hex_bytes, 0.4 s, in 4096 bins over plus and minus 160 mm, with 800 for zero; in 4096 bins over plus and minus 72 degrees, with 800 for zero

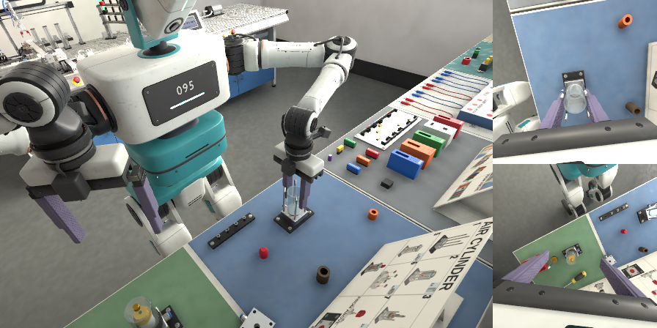R -255 388 299, 0 100 0, 100 0 9, 128. L 100 602 545, 0 100 0, 65 0 -76, 46. Base. Camera 684, -4 65 76, 100 7 0

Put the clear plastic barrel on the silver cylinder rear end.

8008008008008008000007F4805824800800800B79800800800
